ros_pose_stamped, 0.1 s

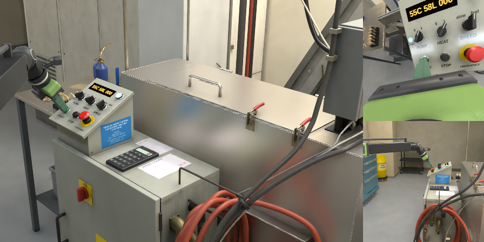R 91 1025 1093, 28 52 -81, 76 -63 -15, 0. Camera 502 -502 1687, 0 92 -39, 100 1 1
pose: {position: {x: 0.0915, y: 1.0249, z: 1.0931}, orientation: {x: -0.870, y: -0.383, z: -0.243, w: 0.192}}
gripper: {position: 0.0000}

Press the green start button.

pose: {position: {x: 0.0915, y: 1.0257, z: 1.0913}, orientation: {x: -0.872, y: -0.382, z: -0.240, w: 0.191}}
gripper: {position: 0.0001}
